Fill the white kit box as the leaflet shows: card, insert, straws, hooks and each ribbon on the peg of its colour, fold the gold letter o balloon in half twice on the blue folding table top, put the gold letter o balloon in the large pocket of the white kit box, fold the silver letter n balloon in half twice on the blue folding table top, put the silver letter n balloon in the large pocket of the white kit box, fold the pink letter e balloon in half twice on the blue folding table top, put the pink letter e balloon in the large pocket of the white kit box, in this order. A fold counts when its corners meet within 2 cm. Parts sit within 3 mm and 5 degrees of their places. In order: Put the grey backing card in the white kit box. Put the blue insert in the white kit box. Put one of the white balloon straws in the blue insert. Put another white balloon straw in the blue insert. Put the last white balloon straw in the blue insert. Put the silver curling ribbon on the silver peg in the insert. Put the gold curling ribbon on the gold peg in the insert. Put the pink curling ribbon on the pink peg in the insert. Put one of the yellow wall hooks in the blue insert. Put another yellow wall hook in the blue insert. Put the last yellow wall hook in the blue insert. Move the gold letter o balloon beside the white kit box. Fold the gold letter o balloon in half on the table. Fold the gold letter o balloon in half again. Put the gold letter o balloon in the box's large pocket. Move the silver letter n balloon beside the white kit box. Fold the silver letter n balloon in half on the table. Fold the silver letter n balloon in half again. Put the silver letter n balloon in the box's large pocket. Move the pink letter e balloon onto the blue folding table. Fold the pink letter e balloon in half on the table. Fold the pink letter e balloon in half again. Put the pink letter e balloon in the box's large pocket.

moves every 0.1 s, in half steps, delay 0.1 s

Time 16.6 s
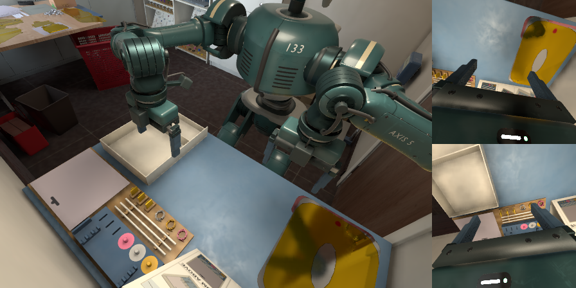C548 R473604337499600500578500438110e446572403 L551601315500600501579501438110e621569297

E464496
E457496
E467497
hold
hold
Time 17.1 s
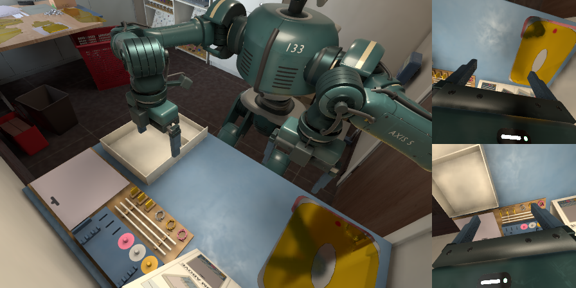C548 R473604337500600500578500438110e446572403 L551601315500600501579501438110e621569297

hold
hold
hold
hold
R485504504500500500460e492490511 L482504501501500506460e493492500
R467510508499500502460e485482526 L459508504502498511460e481484498
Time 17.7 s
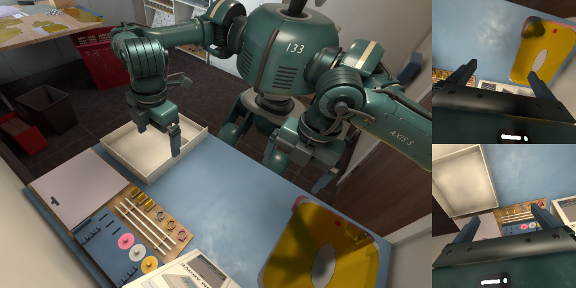C548 R472604338499600500579500438104e445571404 L550601315498600501579502438109e620569297

R441520516496500502460e476480545 L426514509502496517460
R416526522495500504460e472490557 L396520512504494525460
R398530526494500505460e472506564 L376522515504492531460
R391534528494500505460e476514562 L372524514503492532460e432534494
R391534528492500504460 L369524514504494535467e427544500
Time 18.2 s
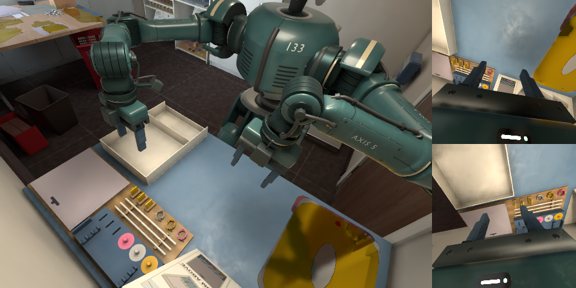C548 R449611344496600495579500438059e438570419 L522606318475597503579522443064e605572295

R391534528494500505460 L369522514505494534500e433540502
R391534528494498505460 L369520514505492534500
R391534528494500505460 L370522513504492535500
R388530529492500507500 L369520514504492535500
R393534530492500507500 L370522513505492534500
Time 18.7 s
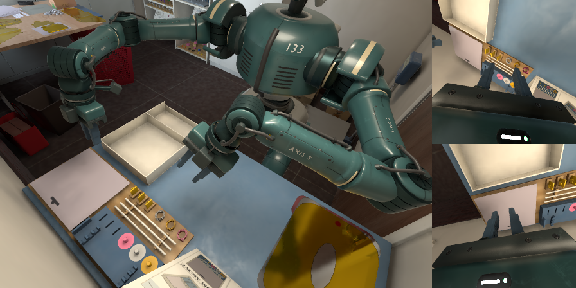C548 R418621352491599488579500439014e435574432 L486612322447584505572548450040e585582298

R395540526494500505500 L370522513505492534500e432536527
R402546524494500505500 L370522513504492535500
R428558519 L375526514503492532500
R456566512498500503500 L383534512503494530500
R479556504 L407544508502496521500
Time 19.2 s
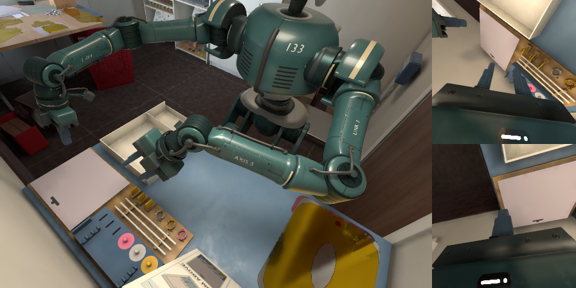C548 R396635358488598484579500439000e436579434 L451619326424565504558569457040e566593308

R493538500499500502500 L431554506500496513500
R500520500 L455550504501498508500
L474540501
L490522500
Le498496499
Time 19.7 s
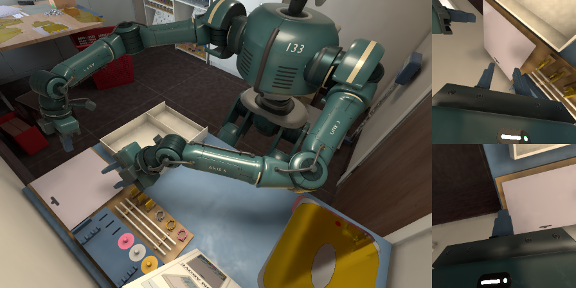C548 R395640358487598484579500439000e436581434 L440630327420560503554573458040e558599316

hold
hold
R506510499
R511522498
R512526497
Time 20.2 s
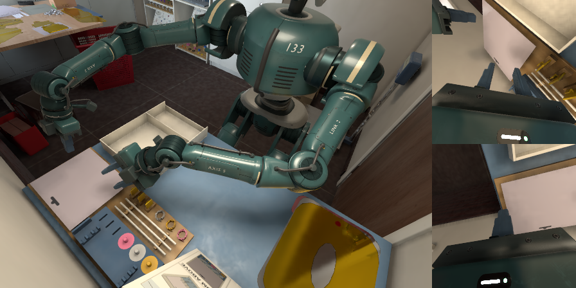C548 R396643358487598484579500439000e436582434 L440630327420560503554573458040e558598315

R512522497500502500500
R508518499
R503516500
R500512500
R500508500
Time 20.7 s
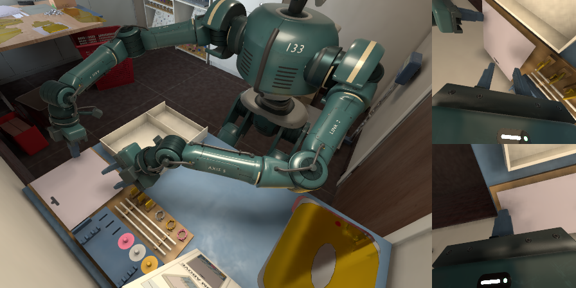C548 R398647358487598484579500438000e436584434 L440630327420560503554573458040e558598315

R500506500
R500506500
R500506500
hold
hold
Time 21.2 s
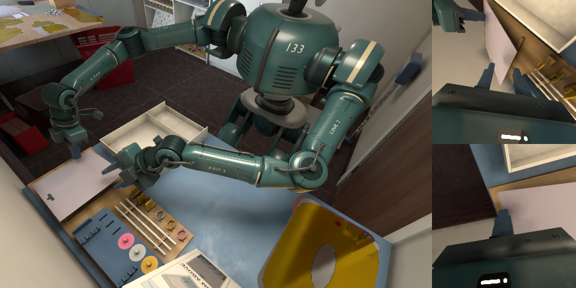C548 R398648358487598484579500438000e436585434 L440630327420560503554573458040e558598315

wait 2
L502506494
L500512490
R500500500 L486522495
L470526500
L468526503
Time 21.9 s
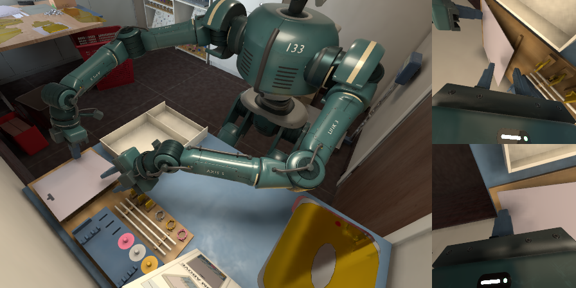C548 R398648358487598484579500438000e436585434 L437634326420560503554573458040e556599318

L473522502
L484512501
hold
hold
L501500498500500500497
hold
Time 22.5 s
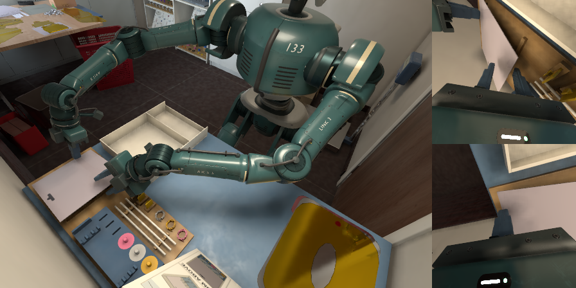C548 R398648358487598484579500438000e436585434 L433637326420560503554573458040e552600321

hold
hold
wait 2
L500500500500500500497
hold
L500500500500500500497
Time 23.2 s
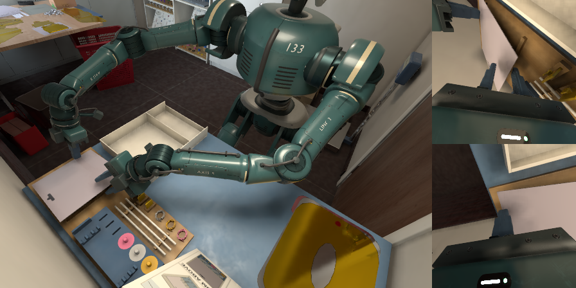C548 R398648358487598484579500438000e436585434 L433637326420560503554573458034e552600321

hold
L500500500500500500497
hold
L500500500500500500497
hold
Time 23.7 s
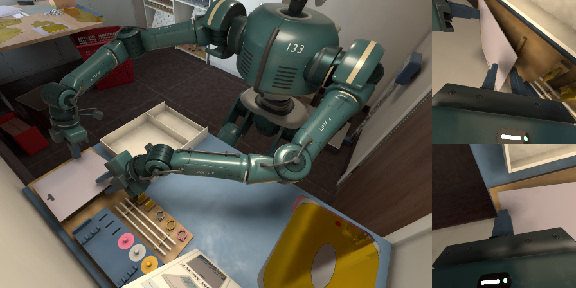C548 R398648358487598484579500438000e436585434 L433637326420560503554573458025e552600321

L500500500500500500497
hold
L500500500500500500497
hold
L500500500500500500497
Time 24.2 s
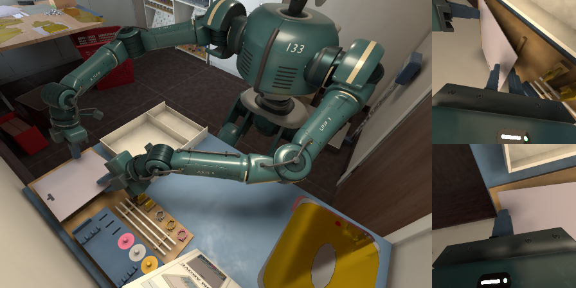C548 R398648358487598484579500438000e436585434 L433637326420560503554573458019e552600321

hold
L500500500500500500497
hold
L500500500500500500497
hold
